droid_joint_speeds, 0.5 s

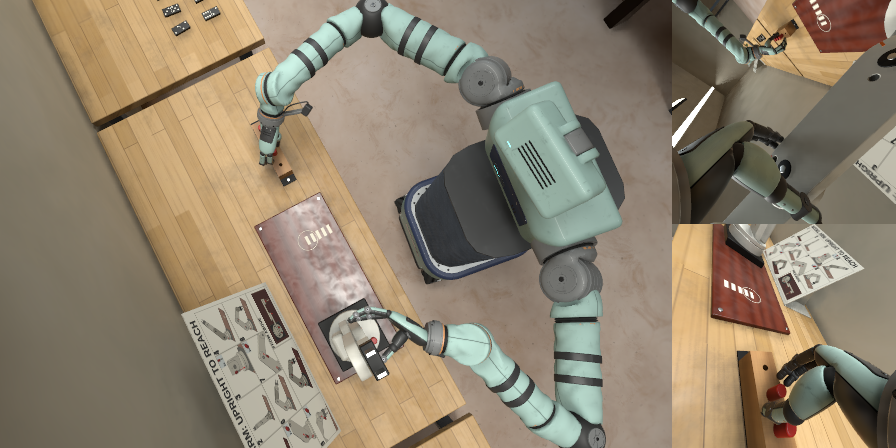R joints 70 74 -49 84 121 -68 -9, 618 -303 858, 0 0 -100, 66 75 0, 33, tips 13 16 105, 18 62 106, 3 62 105. L joints 64 89 -29 135 39 -43 -4, 566 202 1115, 99 15 0, -15 99 0, 81, tips 13 11 103, 18 -89 104, 3 -90 105. Torso joints 142. Base. Camera 591 94 2055, -5 -14 -99, -94 34 0

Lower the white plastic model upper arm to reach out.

[0.00, 0.00, 0.00, 0.00, 0.00, 0.00, 0.00, 0.59, 0.000, 0.000, 0.000, 0.000, 0.000, 0.000, 0.000, 0.000, 0.000, 0.00, 0.00, 0.00, 0.00, 0.00, 0.00, 0.00, 0.19, 0.000, -0.022, 0.005, 0.000, 0.027, 0.002, 0.000, 0.019, 0.000, 0.000, 0.000, 0.000, 0.000]
